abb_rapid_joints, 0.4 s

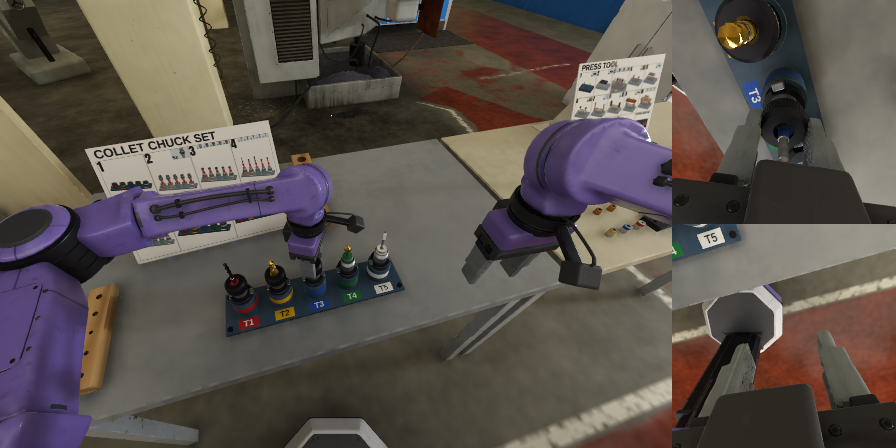R joints 154 68 50 131 -24 -113 82, 356 -248 1103, 1 0 -100, 19 -98 0, 59. L joints 94 30 89 106 -52 -109 -173, 448 51 982, 0 0 -100, 97 -22 0, 40. Torso joints 759. Base. Head 0 49. Camera 129 0 1472, 66 0 -75, 0 -100 0
T_ROB_R: MoveAbsJ [153.9,68.3,49.9,130.9,-24.1,-113.4,81.6], vmax, fine, tool0;
T_ROB_R: g_MoveTo 59.2;
T_ROB_L: MoveAbsJ [93.9,30.3,88.6,105.7,-51.6,-109.1,-172.5], vmax, fine, tool0;
T_ROB_L: g_MoveTo 40.5;
Set_torso [758.7];
Set_base [0.0,0.0,0.0];
Set_head [-0.1,48.7];

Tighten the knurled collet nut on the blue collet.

T_ROB_R: MoveAbsJ [153.9,68.4,49.8,130.9,-24.1,-113.4,81.6], vmax, fine, tool0;
T_ROB_L: MoveAbsJ [79.7,28.8,103.6,105.6,-52.4,-125.7,-173.8], vmax, fine, tool0;
T_ROB_L: g_MoveTo 36.4;
